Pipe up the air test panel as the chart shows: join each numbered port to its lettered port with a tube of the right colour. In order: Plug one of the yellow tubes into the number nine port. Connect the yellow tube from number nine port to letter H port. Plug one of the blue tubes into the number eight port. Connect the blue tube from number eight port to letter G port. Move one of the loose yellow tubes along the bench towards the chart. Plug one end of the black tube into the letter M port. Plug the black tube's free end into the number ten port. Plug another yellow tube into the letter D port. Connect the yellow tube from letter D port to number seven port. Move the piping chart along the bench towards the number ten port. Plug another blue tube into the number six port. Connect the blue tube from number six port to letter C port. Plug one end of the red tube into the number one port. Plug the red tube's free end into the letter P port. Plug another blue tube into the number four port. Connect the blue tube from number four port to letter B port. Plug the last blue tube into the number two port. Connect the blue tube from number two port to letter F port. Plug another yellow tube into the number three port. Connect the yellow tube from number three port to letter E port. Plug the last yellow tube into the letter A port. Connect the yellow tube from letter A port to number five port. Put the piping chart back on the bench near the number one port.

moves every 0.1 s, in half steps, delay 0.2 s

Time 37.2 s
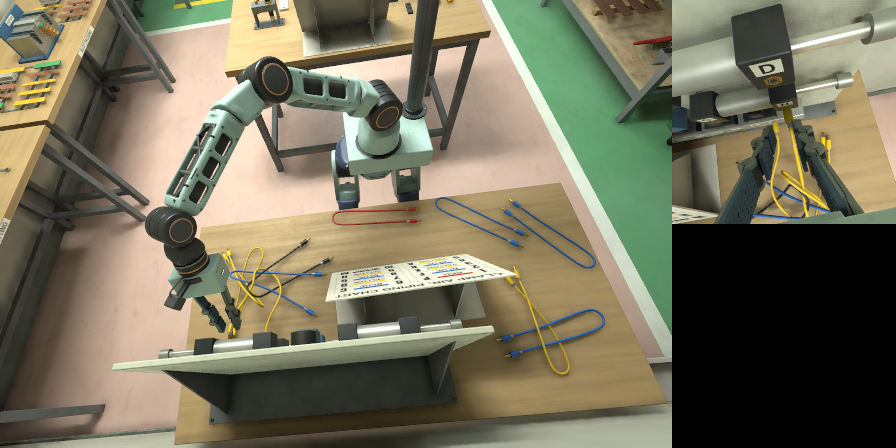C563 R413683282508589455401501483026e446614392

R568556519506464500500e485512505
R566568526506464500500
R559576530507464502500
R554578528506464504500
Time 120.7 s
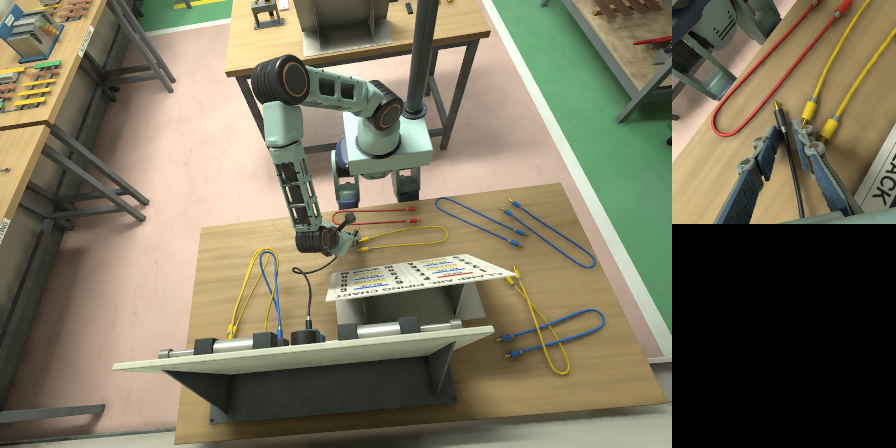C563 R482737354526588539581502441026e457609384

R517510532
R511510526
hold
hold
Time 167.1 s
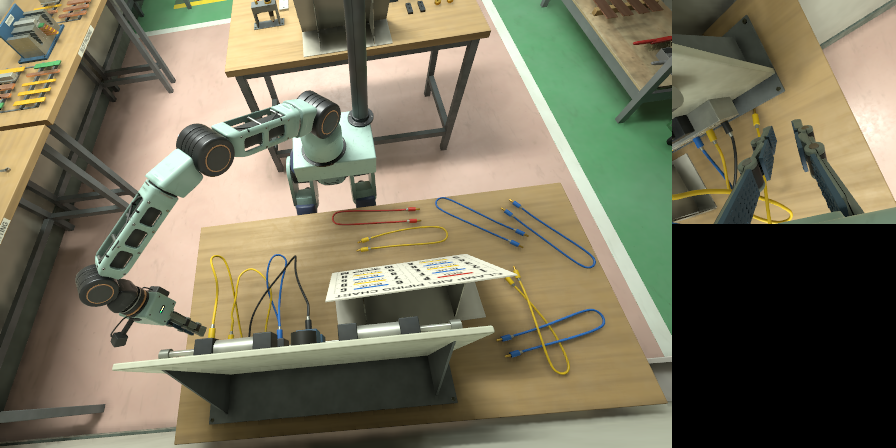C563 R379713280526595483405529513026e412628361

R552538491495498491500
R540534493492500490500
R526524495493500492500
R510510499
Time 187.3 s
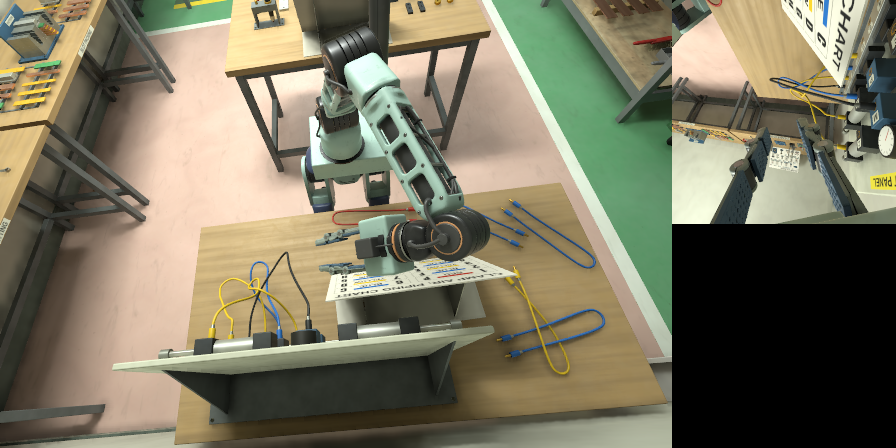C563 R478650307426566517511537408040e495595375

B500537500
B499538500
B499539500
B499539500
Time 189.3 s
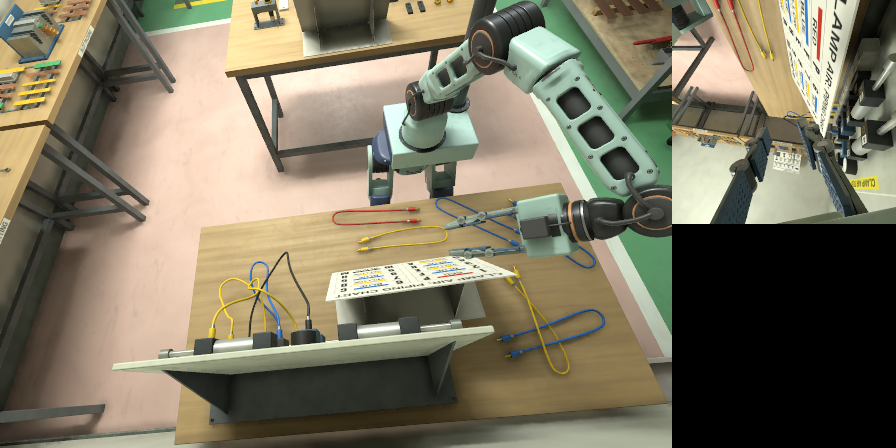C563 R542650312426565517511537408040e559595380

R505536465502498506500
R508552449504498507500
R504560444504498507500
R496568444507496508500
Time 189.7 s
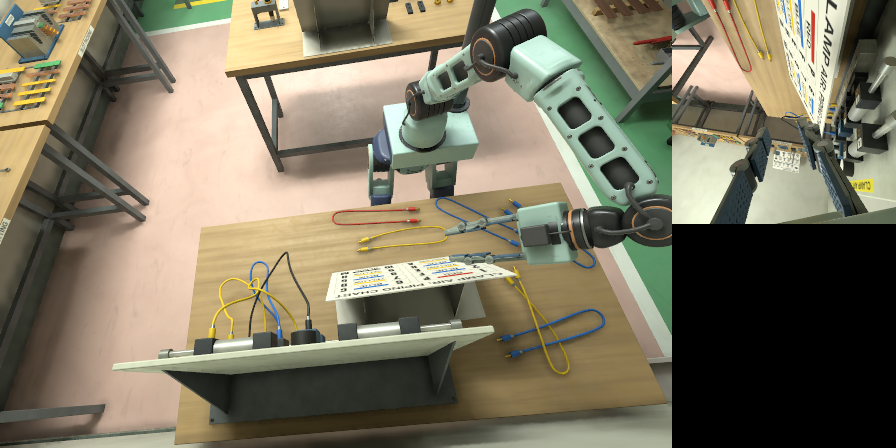C563 R542654309425564517511538408040e560598376

R484574448509496508500
R466564469510498505500
R449552492510498503500
R447540506507498502500
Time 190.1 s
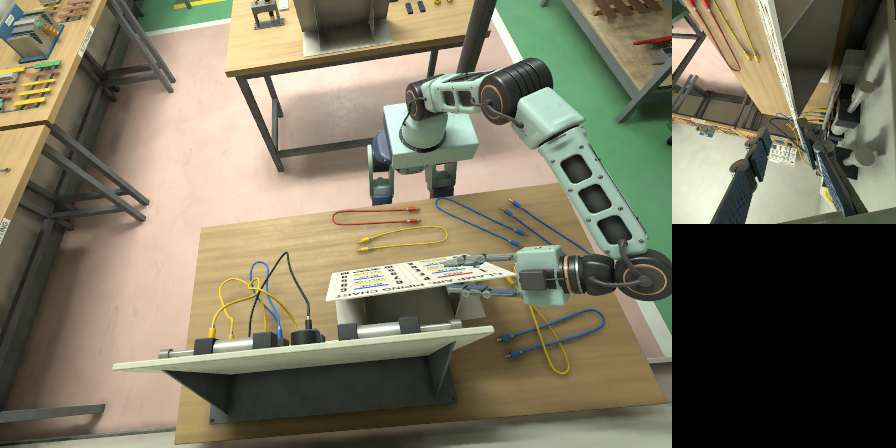C563 R542668297422559520510544411040e564612363

R456532509504498501500
R465524508
R473518507
R485510505
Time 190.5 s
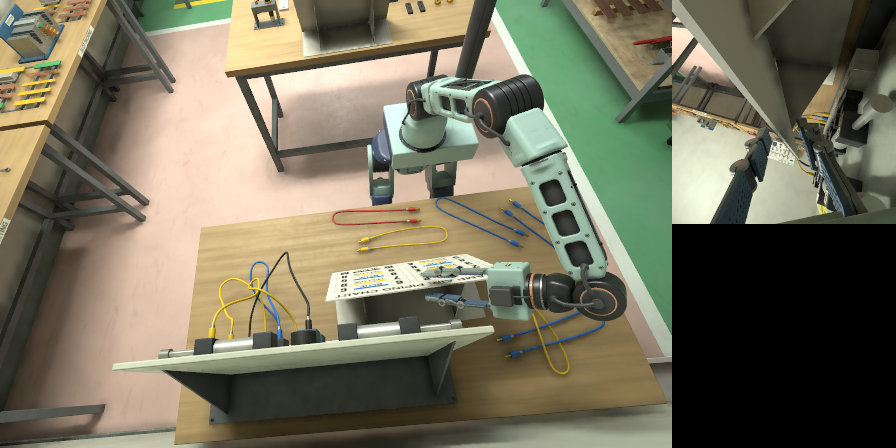C563 R531678296420556523510550414040e561614360

hold
hold
hold
hold
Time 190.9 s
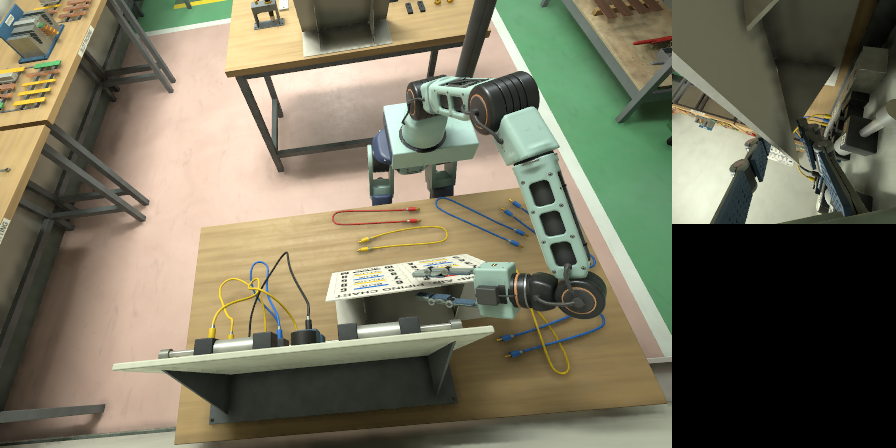C563 R527680297420556523510549414040e559613361

hold
R502498499
hold
R502500499
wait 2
R500500500500500500460
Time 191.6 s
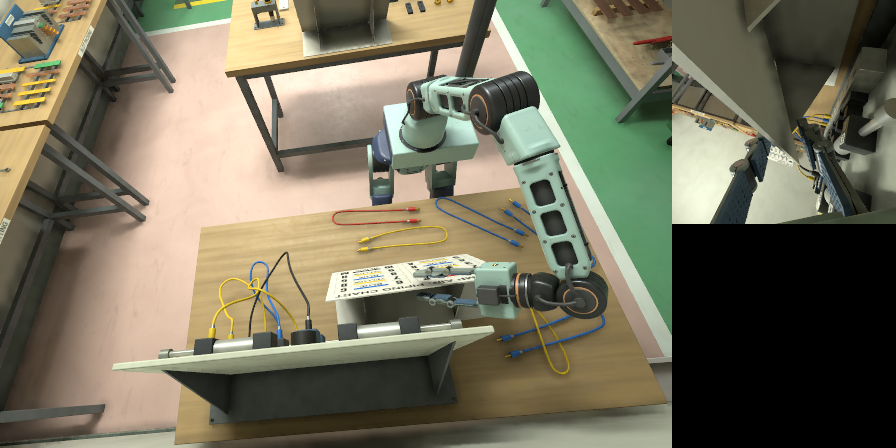C563 R528680297420556522510549414040e559613361

hold
R499502498
hold
R500500500
hold
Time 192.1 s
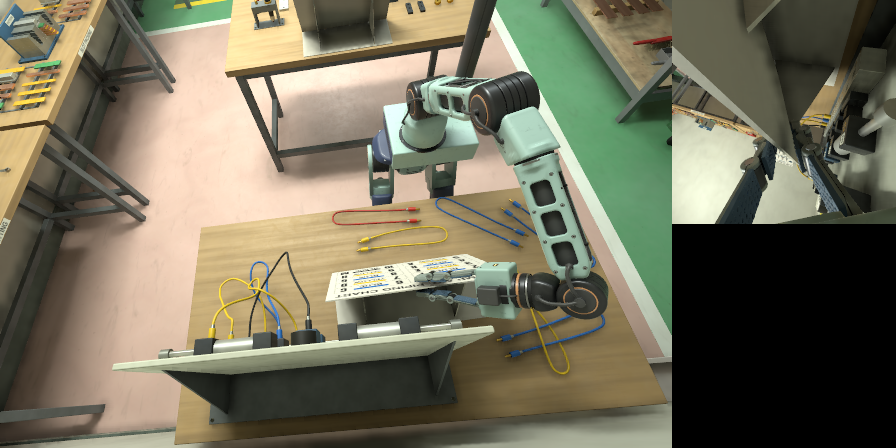C563 R528680297420556522510549414015e559613361

hold
hold
hold
hold
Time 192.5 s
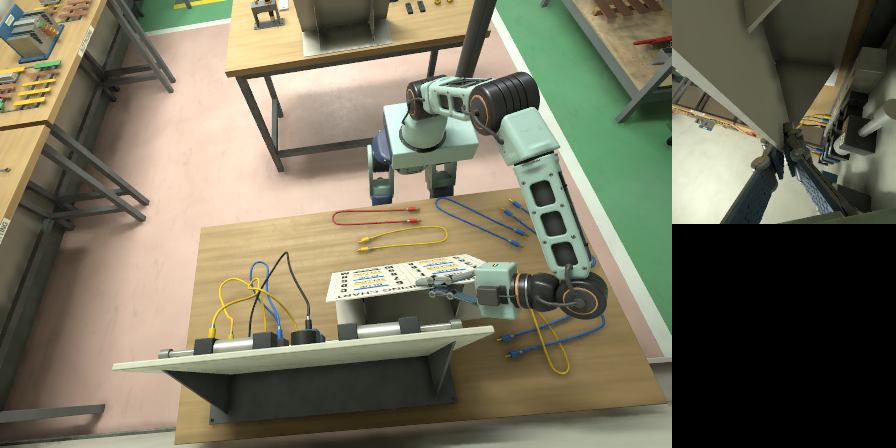C563 R528680297420556522510549414003e559613361

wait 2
R500498500
R500494500
R500490500
R500488500
R500490500
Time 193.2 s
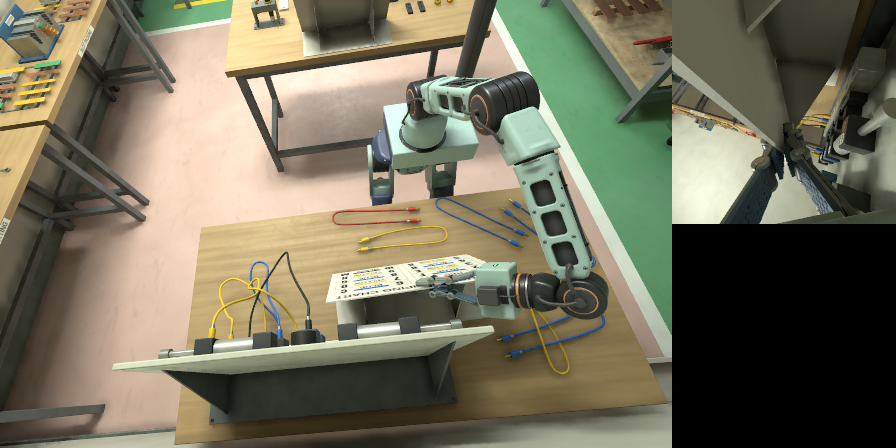C563 R528680297420556522510549414003e559613361

hold
hold
R500498500503500501500
hold
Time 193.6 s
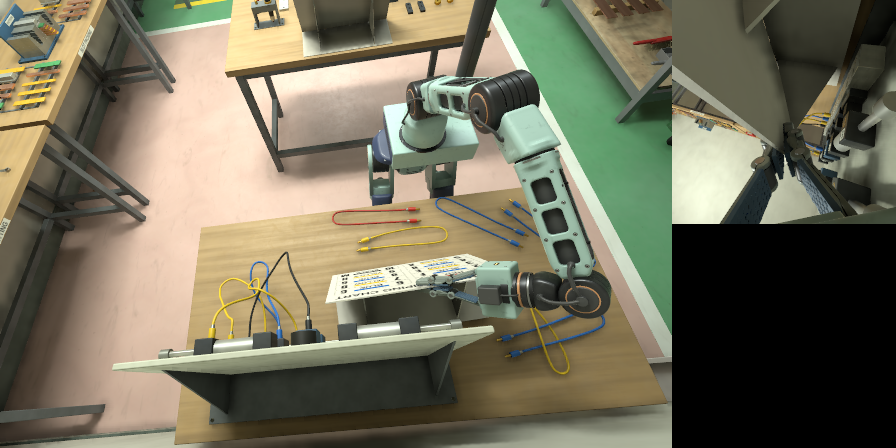C563 R528679297420556522510549413003e559612361

hold
R501482508503500501500
R499464522
R497454541504500501500
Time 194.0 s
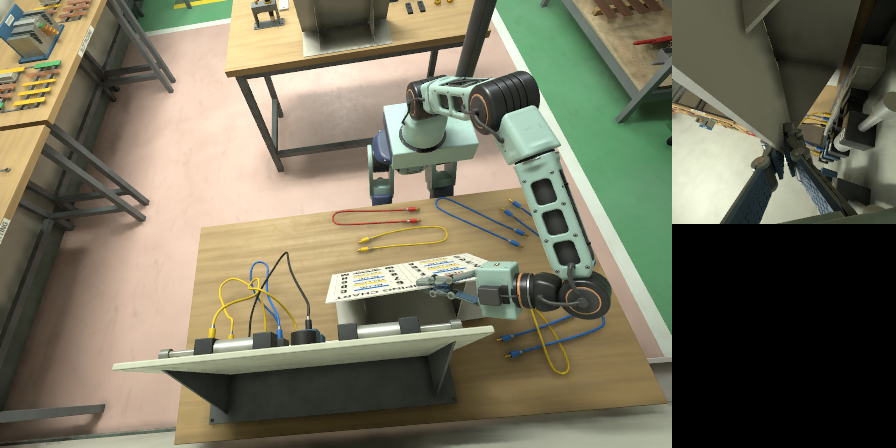C563 R528678297420556523510550414003e559613361

R496454563506502500500
R494466587
R493480602503504501500
R489488610
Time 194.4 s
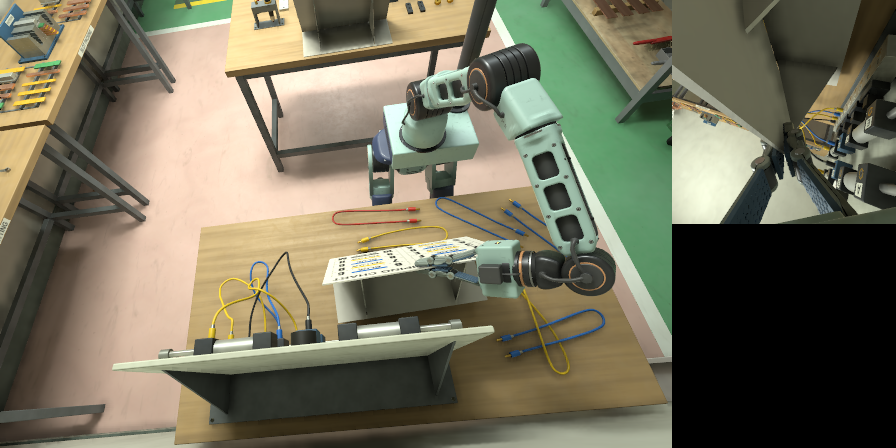C563 R527669307420555524510552415003e558605368

R489494610
R486498608
R481500606504504499500
R461500596
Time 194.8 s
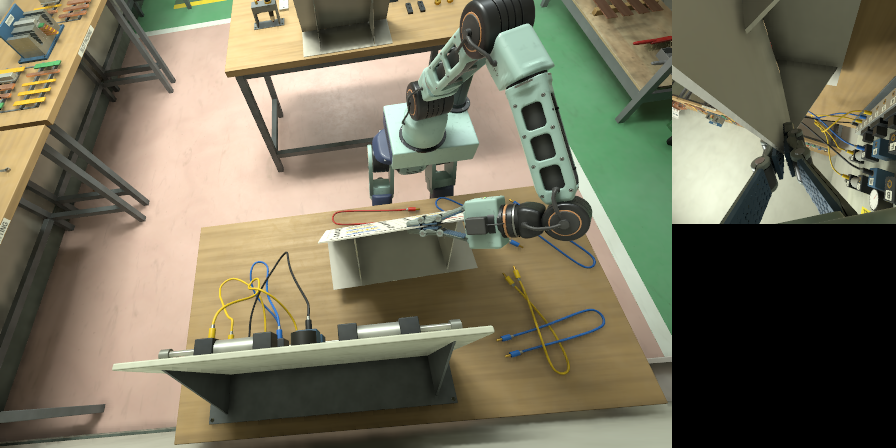C563 R524668331420554524509552415003e555591386

R439500580502504499500
R415500555
R402500527503504501500
R393502507
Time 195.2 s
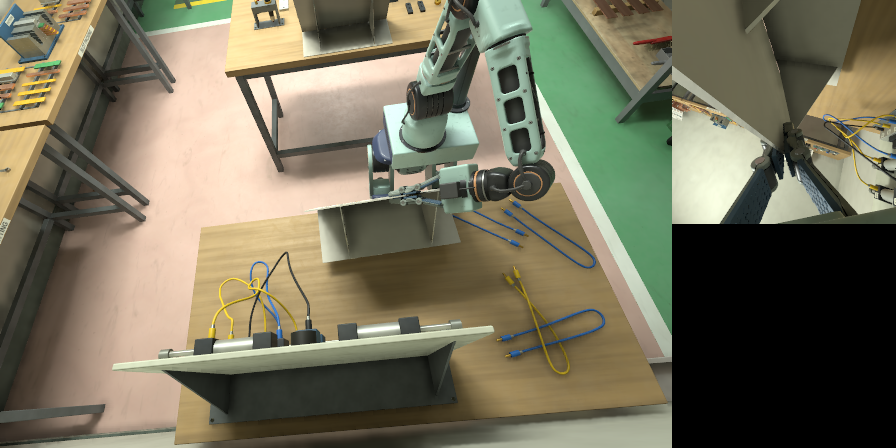C563 R514668350420555525509552415003e550583402

R391502495
R389500491
R390500489
R392500486
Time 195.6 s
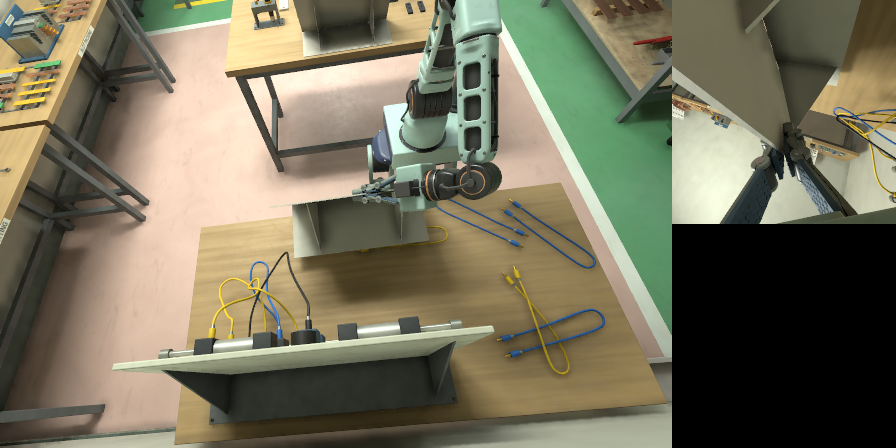C563 R491668352421554527507553415003e546582406

R389500485
R389500485500498500500
R391500485
R391498485
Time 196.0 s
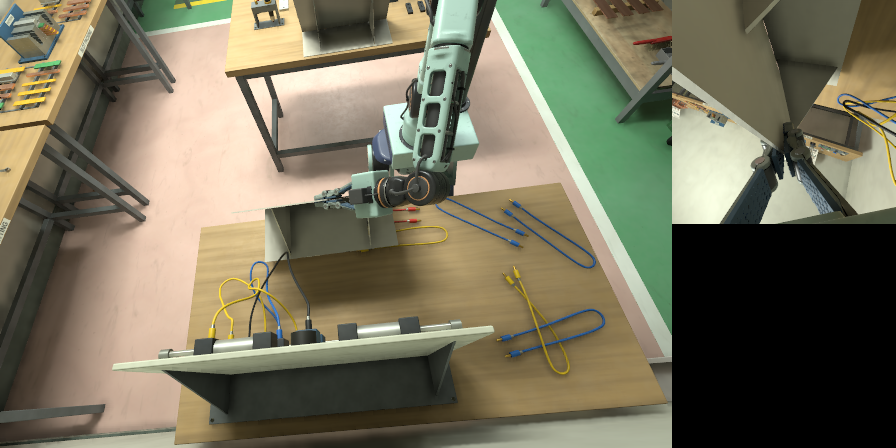C563 R467669349421554528507553415003e541583403

R390500483
R390500483
R389502483
R392504482
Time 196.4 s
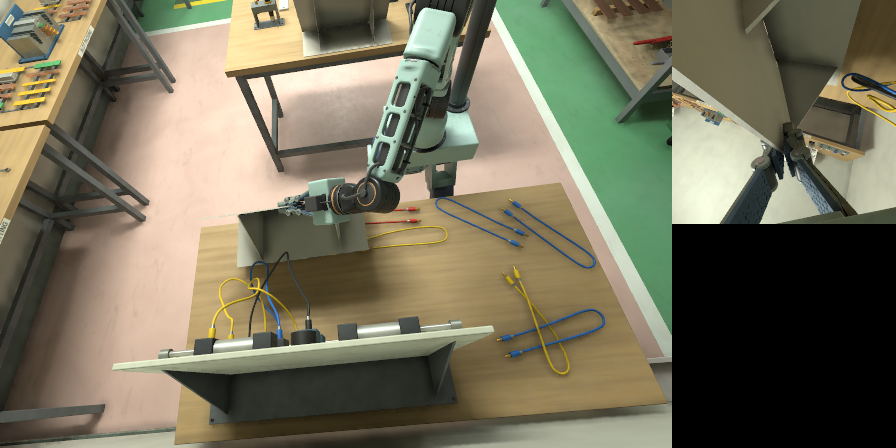C563 R444669346421555527508553415003e535586396

R399508482
R415514481
R433522478
R459532480
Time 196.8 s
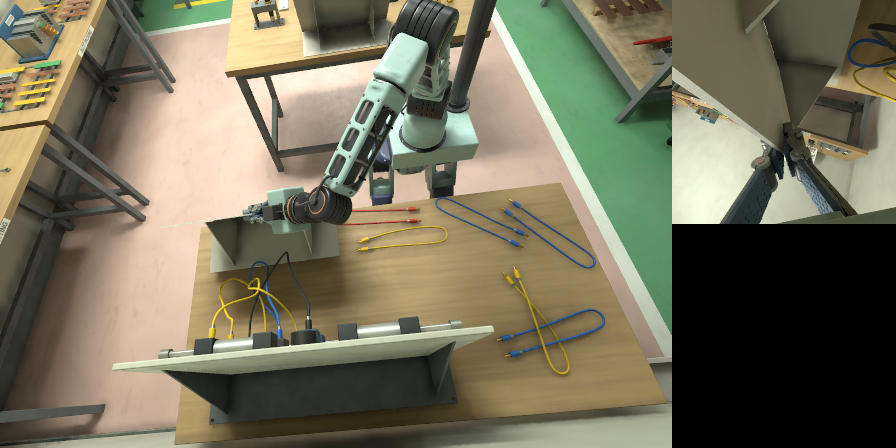C563 R421671343421555527507553415003e526592387

R483538487
R495532491
R499524496
R499512498
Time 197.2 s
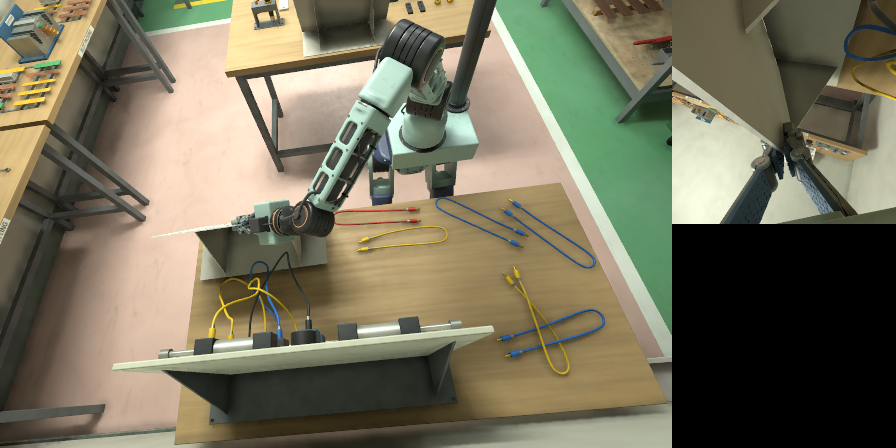C563 R414678340420554527508553415003e520598380

hold
hold
hold
R500502500501500497520
hold
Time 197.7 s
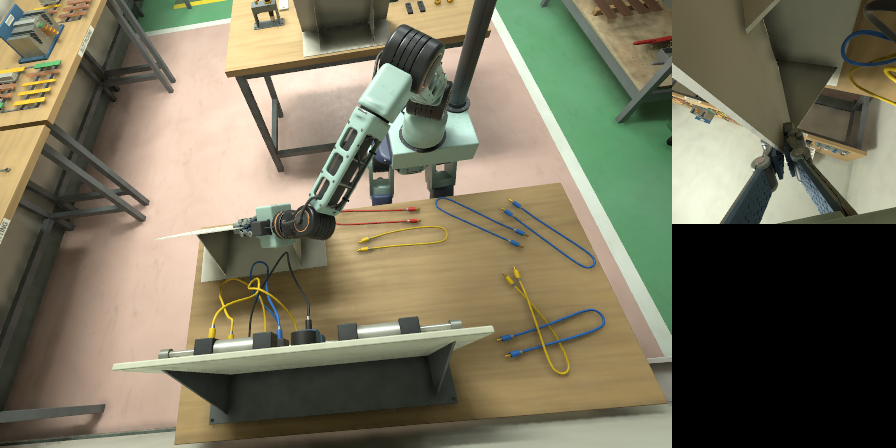C563 R414680339420554526507553415003e520599378

hold
R502498499
R515486495
R534472488
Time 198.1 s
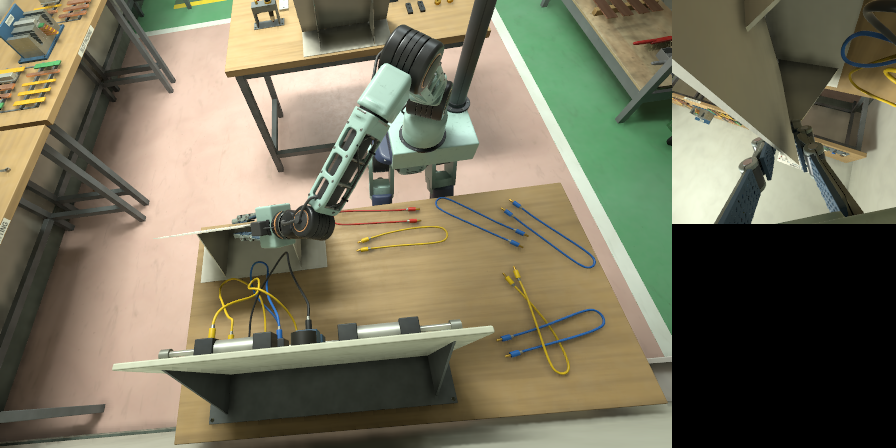C563 R414680339420554527508553415026e519599379

R554458484
R564448478497502499500
R572442475497504497500
R578442473494506496500
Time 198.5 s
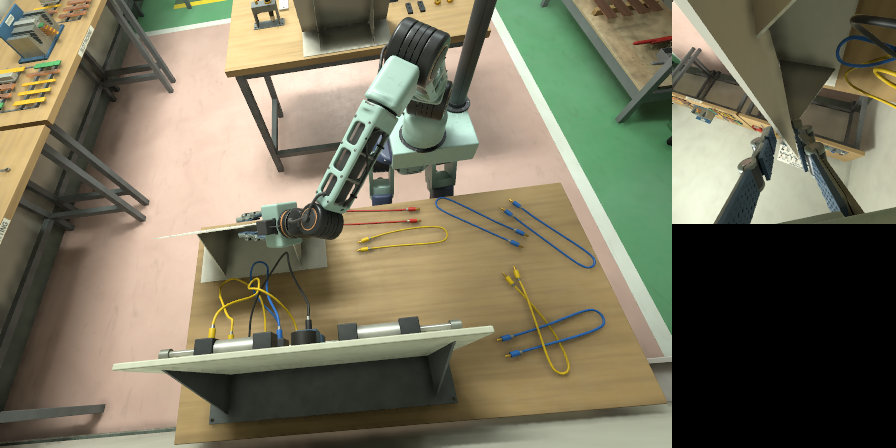C563 R420675337420555526508553415026e523597381

R573456477487514494500
R564474482481524494500
R554488484478530493500
R550492487477532495500
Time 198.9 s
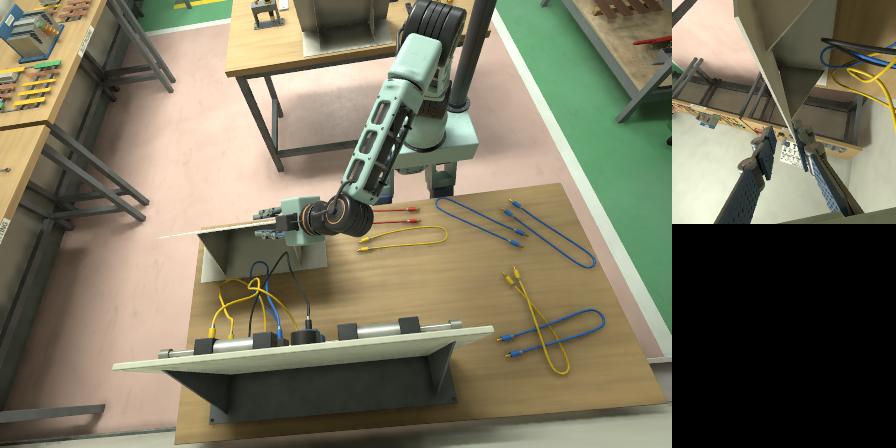C563 R436663332424559527505547412026e529592385

R549494488478532497500
R549494488478532497500
R549498489480532498500
R550500491480532498500
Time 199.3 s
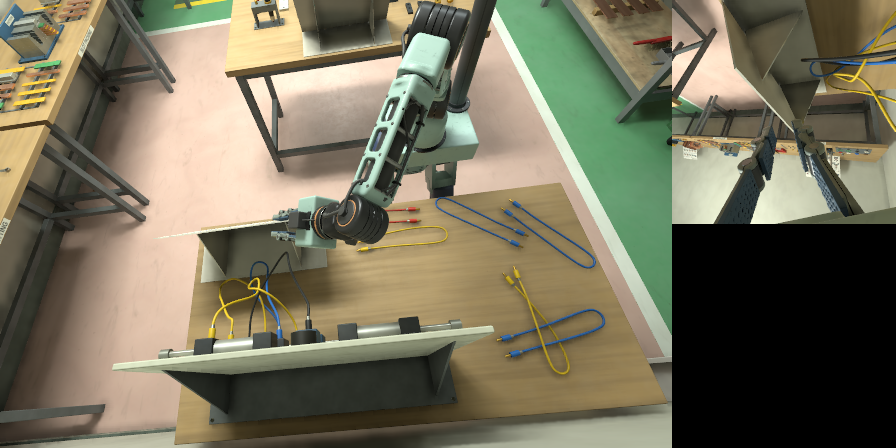C563 R448661329433566532486532406026e531593384

R552506493480532498500
R555508494482532496500
R557512493482532496500
R557516493482532498500
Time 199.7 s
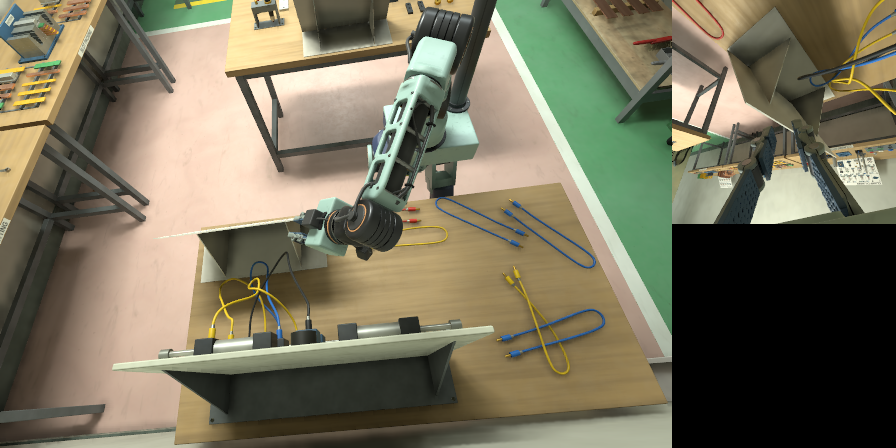C563 R459661327442573536464517408026e532594381

R559520494482532498500
R559522494482532496500
R560524496482532496500
R563528498484534495500
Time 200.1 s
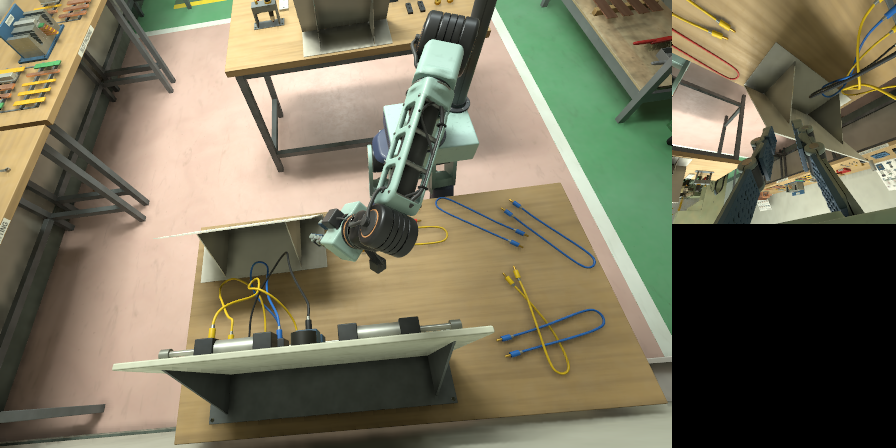C563 R472664326453579538443506418026e534595380

R564530497484534495500
R564532497482532496500
R564532497480532496500
R566530494482532496500
